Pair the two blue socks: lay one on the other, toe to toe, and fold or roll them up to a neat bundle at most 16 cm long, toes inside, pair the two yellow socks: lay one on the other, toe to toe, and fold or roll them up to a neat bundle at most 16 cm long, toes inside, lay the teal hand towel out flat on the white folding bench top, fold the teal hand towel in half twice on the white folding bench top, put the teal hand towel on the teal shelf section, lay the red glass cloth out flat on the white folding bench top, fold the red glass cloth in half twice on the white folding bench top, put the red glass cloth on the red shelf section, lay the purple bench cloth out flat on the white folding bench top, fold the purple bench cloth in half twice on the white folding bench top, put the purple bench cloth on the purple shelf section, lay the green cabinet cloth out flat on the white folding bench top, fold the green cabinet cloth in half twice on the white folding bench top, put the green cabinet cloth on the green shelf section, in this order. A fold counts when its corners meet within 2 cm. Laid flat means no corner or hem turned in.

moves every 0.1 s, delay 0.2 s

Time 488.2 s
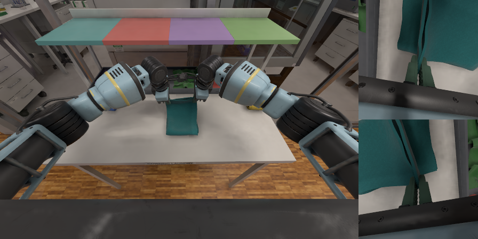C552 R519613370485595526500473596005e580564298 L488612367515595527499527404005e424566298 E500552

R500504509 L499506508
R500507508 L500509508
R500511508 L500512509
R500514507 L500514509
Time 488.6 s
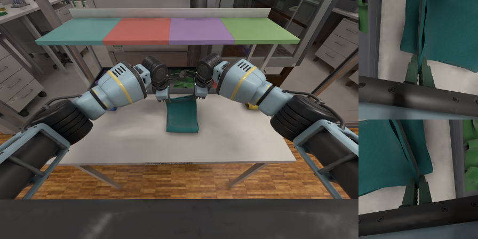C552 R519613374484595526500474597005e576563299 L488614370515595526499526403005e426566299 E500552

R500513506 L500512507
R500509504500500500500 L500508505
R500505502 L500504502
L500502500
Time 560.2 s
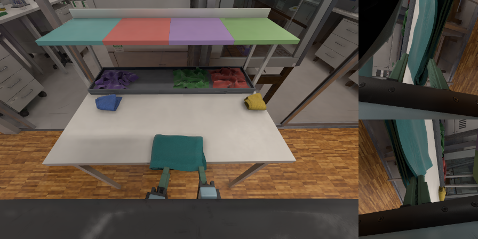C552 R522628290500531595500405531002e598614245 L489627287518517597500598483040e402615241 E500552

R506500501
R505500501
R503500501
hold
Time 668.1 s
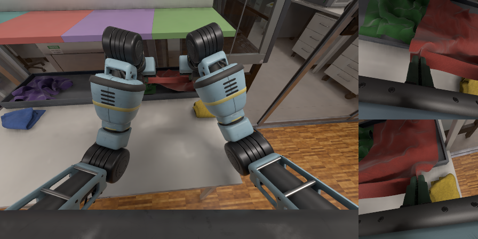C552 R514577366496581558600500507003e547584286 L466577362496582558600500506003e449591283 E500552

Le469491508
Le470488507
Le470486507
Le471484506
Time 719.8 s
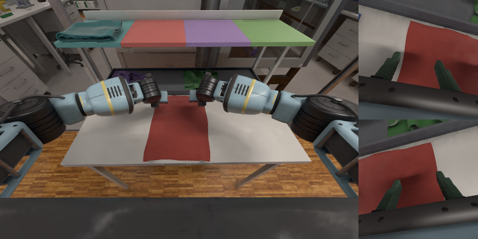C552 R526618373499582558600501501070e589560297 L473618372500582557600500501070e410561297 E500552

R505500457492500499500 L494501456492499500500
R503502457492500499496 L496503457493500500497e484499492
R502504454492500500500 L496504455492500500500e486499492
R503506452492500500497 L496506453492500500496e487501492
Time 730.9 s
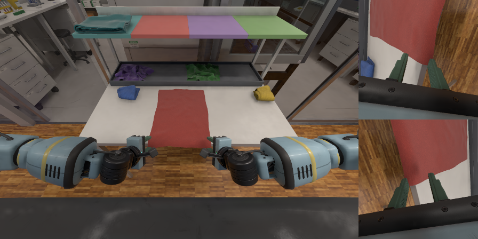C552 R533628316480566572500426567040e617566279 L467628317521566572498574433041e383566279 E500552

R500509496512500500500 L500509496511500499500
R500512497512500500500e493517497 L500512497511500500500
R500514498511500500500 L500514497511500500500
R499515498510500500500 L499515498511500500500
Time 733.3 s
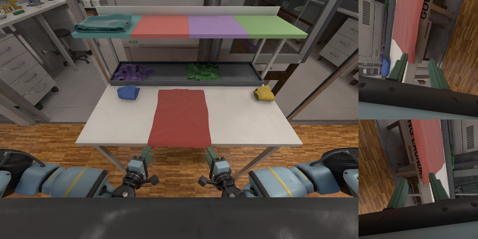C552 R533638312480534592500406535042e611584274 L467638313521534592499594465042e387583273 E500552

R501498514 L502498513
R501498514 L502499513
R500497511 L502498511
R500497508501500500494e498496505 L501497508501499500495e503496505
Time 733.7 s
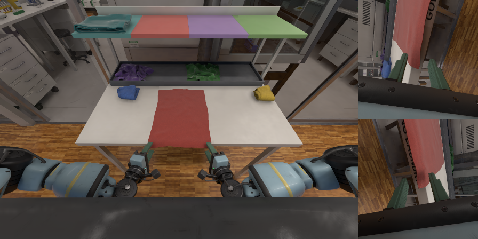C552 R533637318480534592500406535042e612582275 L468637318521534591499594465042e388582275 E500552

R500497504 L500497504
R500496501500500500494 L500496501500500500492
R500495499 L500495500
R500495499500500500495 L500495500500500500494
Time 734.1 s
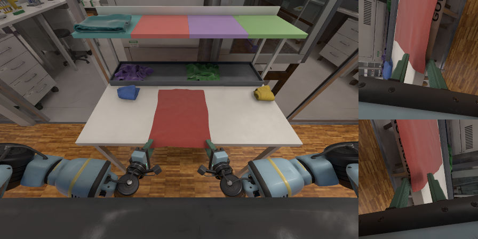C552 R533636320480533592500406534031e611580276 L469636321520534592499594466032e389581276 E500552

R500497500 L500496499
R500498500500500500492 L500497499500500500493
R500499499
R500500499500500500493 L500500499500500500492
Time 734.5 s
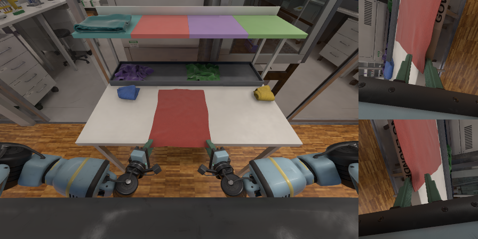C552 R533634320480533592500406534020e612580276 L469634321521534592499594465020e388580276 E500552

R500501498 L500502498
R500502498500500500495 L500502498500500500496
R500502498 L500502499
R500502499500500500495 L500502499500500500495
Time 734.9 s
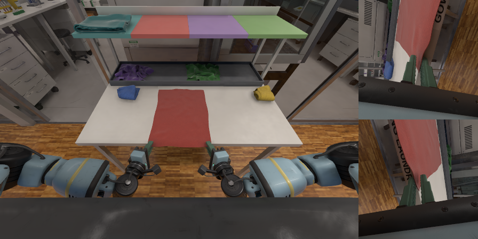C552 R533634320480534592500406534004e612580276 L469634320521534592499594465005e388580276 E500552

L500502499
R500502499
L500502499
hold
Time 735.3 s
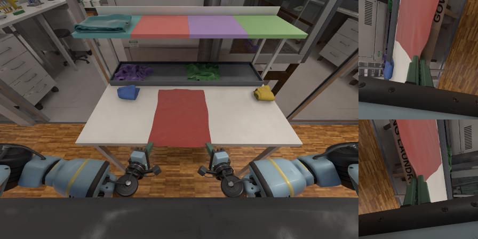C552 R533635320480533592500406534002e612580276 L469635320521533592499594466002e388581276 E500552

hold
R500502500
L500502499
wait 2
R500500500498500500500 L500500500498500500500
R500497500497500500500 L500497500497500500500
R500491501496500500500 L500491500496500500500
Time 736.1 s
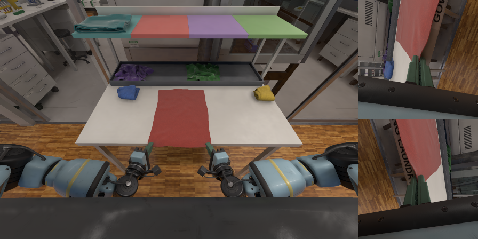C552 R533635319480533592500406533002e612580276 L469635320521533592499594466002e388581276 E500552

R500485502495500500500 L500485501495500500500
R501480503494501500500 L500480502494500500500e494482505
R501477503494501500500 L500479502493500500500e494480506
R501475503493500500500e507478506 L500476502493500500500e493479505
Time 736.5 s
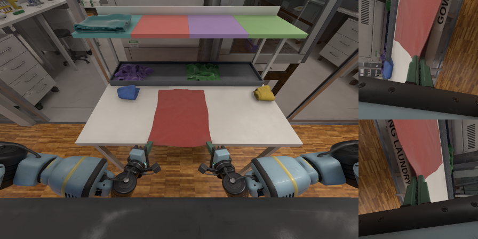C552 R533631320480538590500408539002e614577276 L469631320521538590499592461002e387578276 E500552

R500475502492500500500e507476506 L500475502493500500500
R500473502492500500500e506476505 L500473503493500500500
R500472503493500500500e506477504 L500473503492500500500
R500471503493500500500e505476504 L500471503492500500500
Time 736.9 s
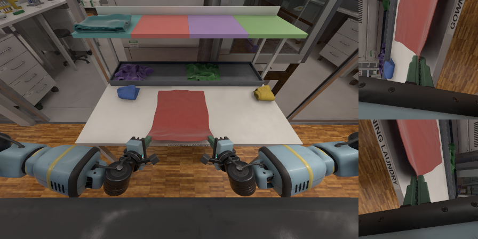C552 R533621321480547586500412548002e616568278 L468621321521547586499588452002e384569279 E500552

R500469504493500500500e505474503 L501468503493500500500
R500466505493500500500e504471503 L500466504493500500500
R500464505492500500500 L500463505493500500500
R500462504492500500500 L500461505492500500500
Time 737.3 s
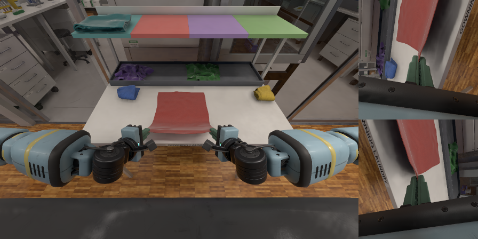C552 R533608322480556581501418557002e619557280 L469608322521556580499582443002e382558280 E500552

R500459503492500500500 L500459504492500500500e498465500
R500460502492500500500 L500460502492500500500e498465499
R500461501492500500500 L500461501492500500500e499468498
R500461499491500500500 L500462499491500500500e499470497
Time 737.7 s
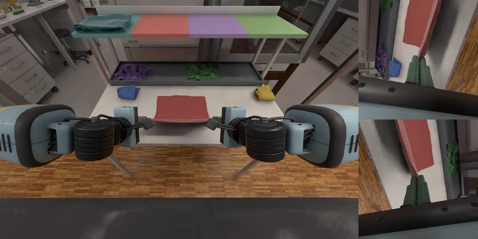C552 R533591324480565574501425566002e621544280 L469591324521565573499575434002e380545281 E500552

R500458498491500500500 L500458498491500500500
R500459496490500500500 L499458496490500500500
R500459495490500500500 L499458495490500500500
R499461494491500500500 L500461494490500500500
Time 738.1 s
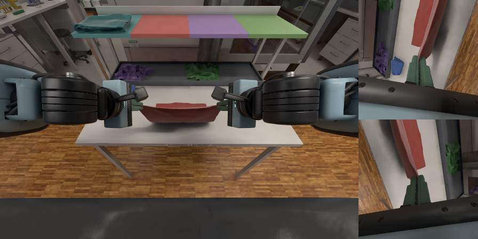C552 R533574324480573565501434575002e621531278 L469574324521573565499566425002e380531280 E500552

R500466494491500500500 L500466494491500501500
R500474493491500500500e495481497 L500475494491500500500
R500484493492500500500 L501484493492500500500e503488499
R500493490492500500500 L500493490493500500500e502491498
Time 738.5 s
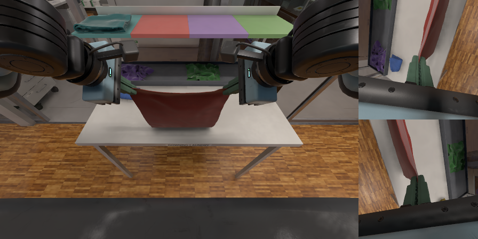C552 R533557321480581555501444583002e620522277 L468557322521582554499555417002e381521278 E500552

R500499488493500500500 L500500487493500500500
R500505485493501500500 L500505484492500500500
R499501484494500500500 L500501484494500500500
R500505485494500500500 L500505486495500501500
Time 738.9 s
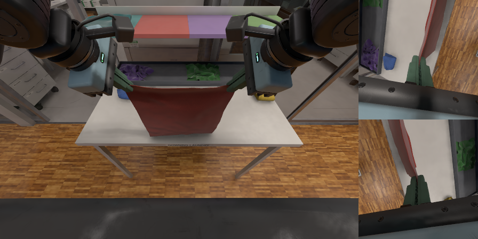C552 R533553317480587544501455589002e619518276 L468553317521587544499545411002e382518277 E500552

R500506490496500500500 L500506490496500500500
R500510496 L500509495497500500500
R500514499498500500500 L500513500498500500500
R500517502 L500518502
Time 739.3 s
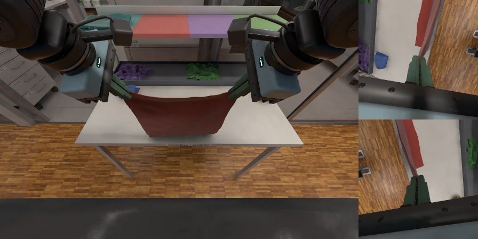C552 R533554311480590538501461592002e619518276 L468554311520590538499539408002e381518277 E500552

R501519503499500500500 L500520502499500500500
R501517502 L500517502
R500512502 L500511502
R500506501 L500506501
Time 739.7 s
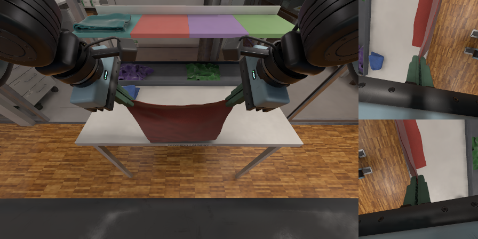C552 R533561311480591536501463593002e620521277 L468561311520591535499536407002e381521278 E500552

R500502500
hold
hold
hold
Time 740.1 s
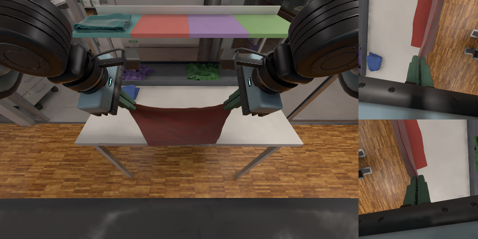C552 R533564312480591536501463593002e620523277 L468564312520591535499536407002e381523279 E500552

hold
hold
hold
hold
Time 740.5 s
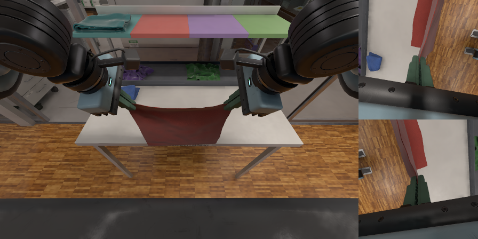C552 R533564312480591536501463593002e620523277 L468564312520591535499536407002e381523279 E500552

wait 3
R500502503 L500502503
R500504507e499499501 L499504507
R500507513 L499507513
R500508518 L500508518501500500500
R500511521501500500500 L500511522
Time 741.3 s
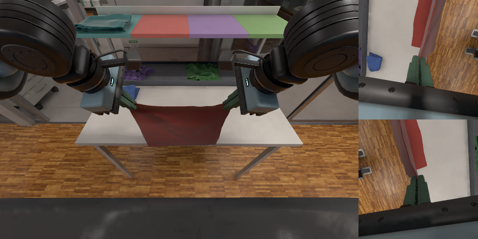C552 R533566314480591536501463593002e620524278 L468566314520591535499536407002e381524279 E500552

R500510524 L500510525502500500500
R499510526 L499510526
R499509526501500500500 L499509526502499499500e505504505
R500508526502500500500e494504506 L500509527e505503505
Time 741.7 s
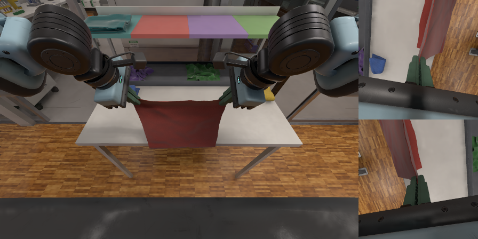C552 R533571324480591537501462593002e618526280 L468570324520591537498538407002e382527281 E500552

R501508527502500500500e495503505 L500508528502500500500
R501506531503500500500e493502506 L500506530503500500500
R500510532502500500500 L499509532503500500500
R500507533503500500500 L499507534503500500500
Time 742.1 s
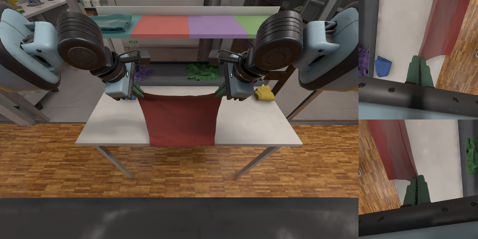C552 R533574335480590539501460592002e616528283 L468574336521590539499540408002e385529284 E500552

R500506533503500500500 L500506534503500500500
R501507533503500500500 L500506533503500500500
R501506532503500500500 L500506531503500500500e511502508
R500506530503500500500 L500505530
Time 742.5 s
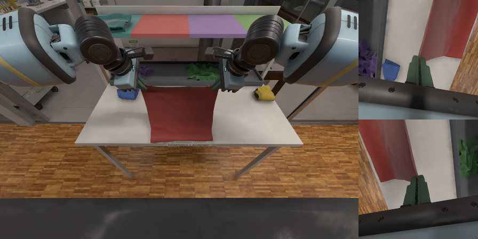C552 R533577349480588542500457590002e612531286 L468577350521588542499543410002e389532287 E500552

R501505529503500500500e488502507 L499505530503500500500
R501505530503500500500e487501507 L500505531503500500500
R501505532503500500500 L501505531503499500500
R501509532503500500500 L501508531502499500500
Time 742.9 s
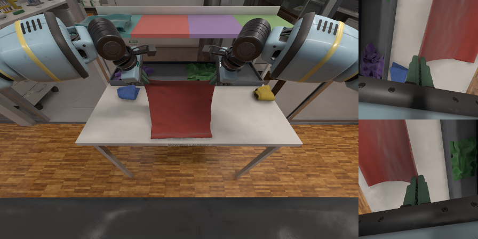C552 R533580363480587545500454589002e607535291 L468580364521587546499547412002e394534291 E500552

R500505532503500500500 L501505531503500500500
R500503529503501500500 L500504528503500500500
R500503526503501500500 L500503526503500500500
R500503522 L501502523503500500500
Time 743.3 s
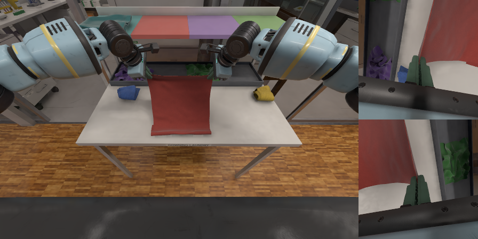C552 R534583377479585548500451587002e600537294 L469583378521585548499549413002e401537295 E500552

R500503519502500500500 L501503519
R500502514 L500503513
R499501508 L500501508501500500500
R499500504501500500500
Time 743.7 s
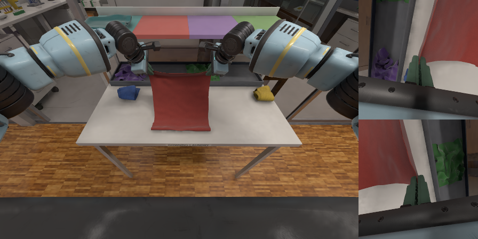C552 R534585386480584551501448586002e594539297 L469584387521584550499552414002e408539298 E500552

L500499501
hold
hold
L500500500
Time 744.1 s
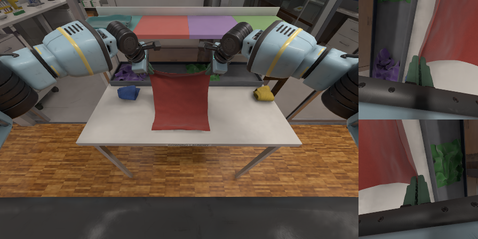C552 R533585388480583552501447585002e592540298 L469584388521583551499552415002e410539299 E500552

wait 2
R500495497 L500496497
R500490493 L500491493501500500500
R500483487501500500500e511487496 L499484488
R500478482 L500480483e486487494
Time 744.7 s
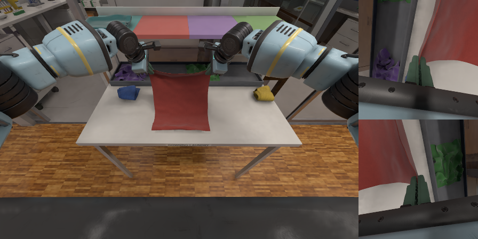C552 R533584387480583551501448585002e592539298 L469584388521583551499552415002e409539299 E500552

R500472479 L499474478501500500500
R500468478501500500500 L500469476
R500470477 L499472475
R500471476501500500500 L500473476500500500500
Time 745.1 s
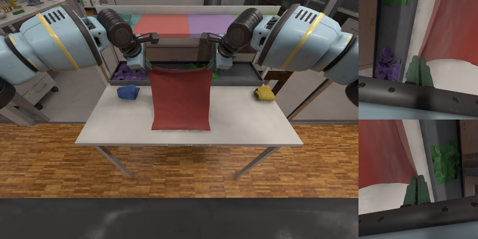C552 R533573380480583553501446584002e598532295 L469574380521582553499554416002e403533296 E500552

R500471476 L500472477501500500500
R500471476501499500500e511483490 L500472476501500500500
R500471475 L500472475501500500500e490483490
R501471474501500500500 L500470474501500500500
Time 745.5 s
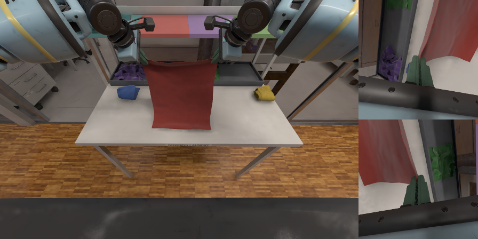C552 R533561369480582554501445583002e603527291 L469561370521582554499555417002e397527292 E500552

R500471474 L500469474502500500500
R500474473501500500500 L500473473
R499473473 L500474473
R499477474 L501477473500500500500
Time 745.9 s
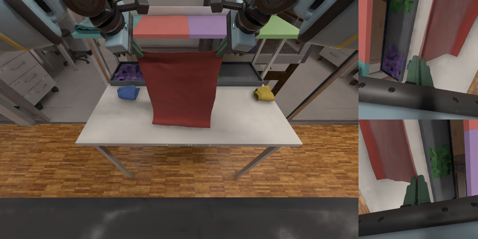C552 R533549359480581555501444583002e608520286 L468549359521580556499557418002e393521288 E500552

R500480475 L500480474
R501482476 L500482476e495488491
R500482476 L500483477e496487491
R500483476 L500484477
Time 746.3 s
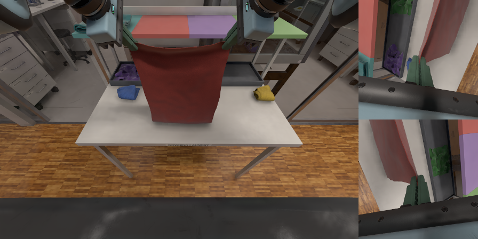C552 R533538347479580556500443582002e611515282 L468539347521580556499558418002e390516284 E500552

R500485477 L499485477
R500488477 L500487478
R500491478 L500491478
R500494479e504492492 L500494479
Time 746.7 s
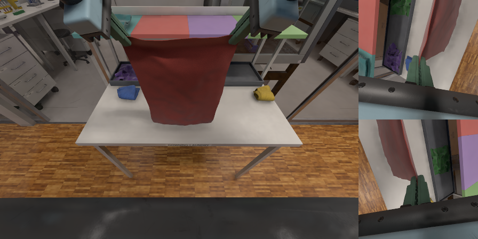C552 R533531337479580556500443582002e613512279 L468532337521580556499558418002e387512280 E500552

R500498479 L500497478
R499500477499500500500 L500500477499500500500
R499502476498500500500 L500502477498500500500
R500502477497500500500 L500502477497500500500
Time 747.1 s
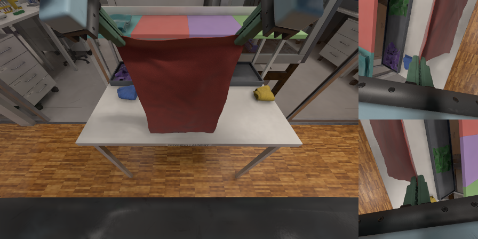C552 R533529327479580556500443582002e615509276 L468529328521580556499558418002e385510277 E500552

R501503478496500500500 L500503479496500500500e497495494
R500504481496500500500 L500504481496500500500
R500504485496500500500 L500504485496500500500
R500505490497500499500 L500505489496500500500
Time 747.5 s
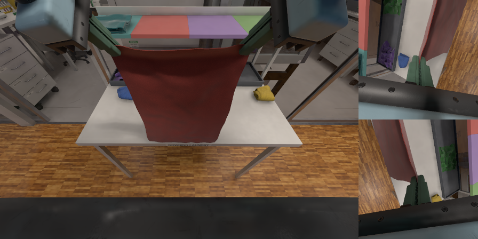C552 R533530317479582553501446584002e617508274 L468530318521582553500554416002e384509275 E500552

R500508495497500500500 L500508494497500500500
R500512497497500500500 L500512497497500501500
R500517498497500500500e503505500 L500517498497500500500
R500521499497500500500e503506500 L501522498497500500500
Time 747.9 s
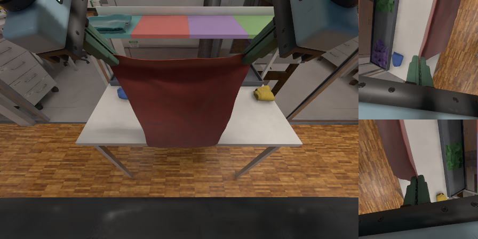C552 R533532313480585549501450587002e617509273 L468533313521585549500550413002e383509274 E500552

R500524499497500500500 L500525499497500500500
R500525499497500500500 L500524499497500500500e497507501
R500525499497500500500 L500524499497500500500
R500521499498500500500 L500521499498500500500
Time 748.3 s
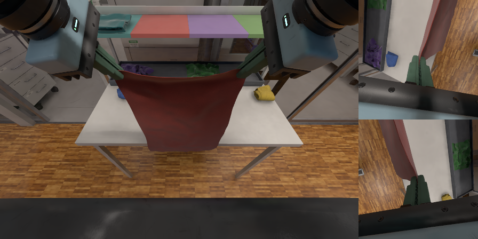C552 R533540312480587545501454589002e618511273 L468541312520587545499546411002e382512275 E500552

R500516499498500500500 L499517500498500500500
R500510500 L500511500
R500505500
hold
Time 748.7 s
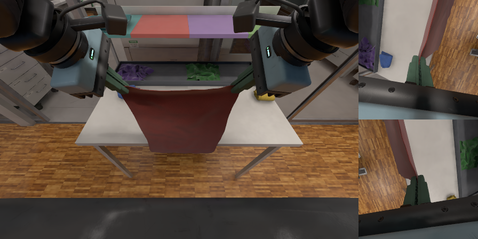C552 R533549311480588542501457590002e619515275 L468550312520589542499543410002e381515276 E500552

hold
hold
R500500500
hold
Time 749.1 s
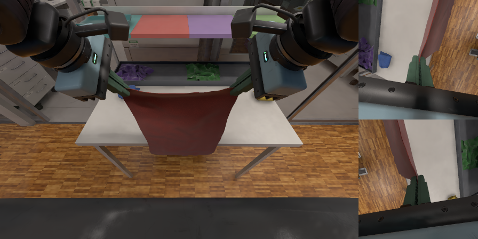C552 R533551311480589542501457590002e619516275 L468551312520589542499543410002e381516276 E500552

hold
hold
hold
hold
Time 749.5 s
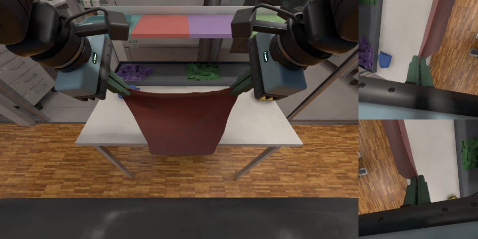C552 R533551311480589542501457590002e619516275 L468551312520589542499543410002e381516276 E500552

hold
R500502502 L500503502
R500505506 L500505506
R500510511 L500508511
R500513515 L500511515
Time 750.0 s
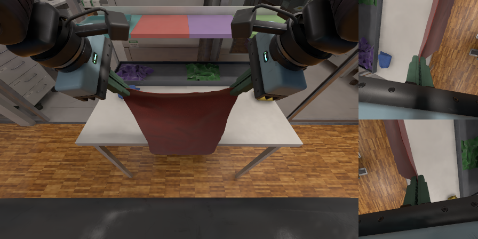C552 R533551312480589542501457590002e619516275 L468551312520589542499543410002e381516276 E500552

R501515518 L500514519500501500500
R500516521 L501516521
R500516522 L501515523
R500517523e496507506 L500515523
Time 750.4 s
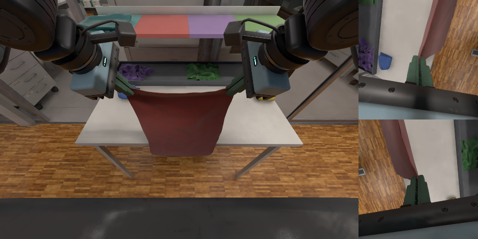C552 R533556318480589542501458591002e619519277 L468556318521589541499542409002e382520278 E500552

R500516525e495506506 L500515525e505506507
R500514527 L500514527
R500515529 L500514530
R500516532501500500500 L500516533501500500500
